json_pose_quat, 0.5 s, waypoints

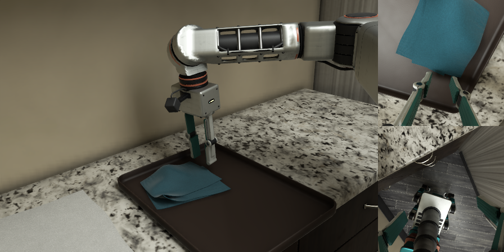R 418 29 1159, 0 0 -100, 51 -86 0, 144. L 448 627 967, 7 -6 -100, 62 78 -1, 41. Camera -339 528 1376, 91 15 -39, 14 -99 -5
{"right": {"position": [0.418, 0.029, 1.159], "rotation": [0.001, -0.964, -0.266, -0.001], "gripper": 0.144}, "left": {"position": [0.448, 0.627, 0.967], "rotation": [0.042, 0.329, 0.943, -0.020], "gripper": 0.041}}

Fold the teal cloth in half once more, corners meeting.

{"right": {"rotation": [0.001, -0.964, -0.266, 0.000]}, "left": {"position": [0.465, 0.641, 0.966], "rotation": [0.049, 0.265, 0.963, -0.014]}}
